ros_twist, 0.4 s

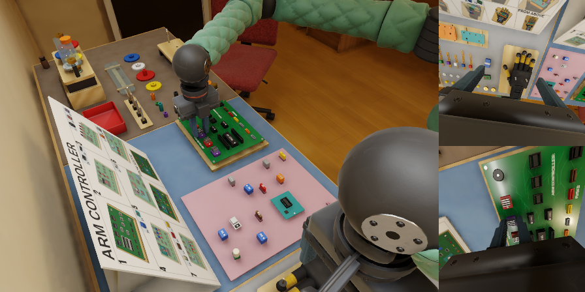R 753 -408 38, 0 0 -100, -100 -4 0, 22. L 806 147 233, 0 0 -100, 0 -100 0, 110. Camera 975 213 628, -29 -65 -71, -89 46 -6

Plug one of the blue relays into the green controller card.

right_twist: {linear: {x: 0.002, y: 0.003, z: 0.028}, angular: {x: 0.00, y: 0.00, z: 0.00}}
right_gripper: {position: 0.022}
left_twist: {linear: {x: 0.000, y: 0.000, z: 0.000}, angular: {x: 0.00, y: 0.00, z: 0.00}}
left_gripper: {position: 0.110}
